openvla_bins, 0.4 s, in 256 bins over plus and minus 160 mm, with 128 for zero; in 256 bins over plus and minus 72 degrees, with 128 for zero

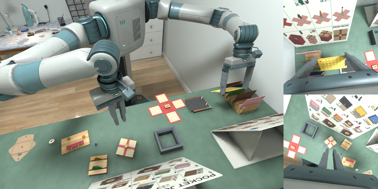R -82 93 538, 3 71 70, -85 39 -36, 18. L 467 -28 728, 12 87 47, -97 21 -15, 119. Base. Camera 707, -4 -69 -72

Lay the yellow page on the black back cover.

128 128 128 128 128 128 36 89 151 155 154 123 131 229 128 128 128
